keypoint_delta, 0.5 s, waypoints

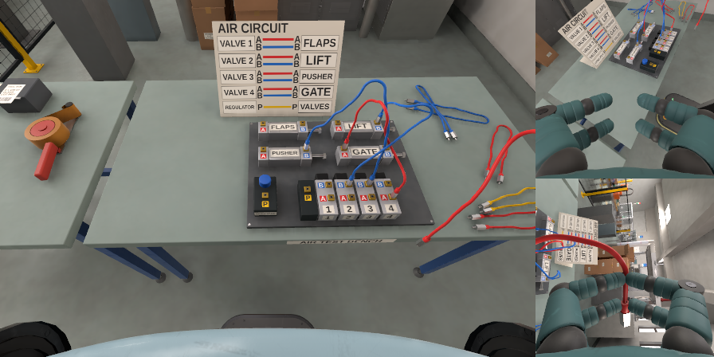R 420 104 251, -56 6 82, 4 -99 10, 0, tips 19 -7 108, 19 8 108, -19 11 107, -19 -11 108. L -381 239 260, 60 66 45, 50 13 -86, 26, tips 19 21 109, 19 -21 109, -19 -21 109, -19 21 109. Base. Head 0 57. Camera 1480, 0 84 54, 100 0 0

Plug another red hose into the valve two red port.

R394481503444525435440526439t500508494i500487490m500488491r500512491 L499500500503501496498500504t500500500i500499500m500500500r500500500 B500500500 E499500
